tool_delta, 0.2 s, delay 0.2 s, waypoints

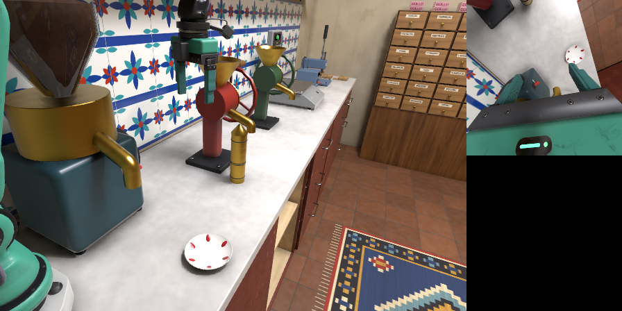R -84 170 650, 0 100 0, 70 0 -71, 93. Camera 501, 2 45 89, 100 -4 0

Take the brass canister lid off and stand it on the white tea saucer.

R547492519500501462493
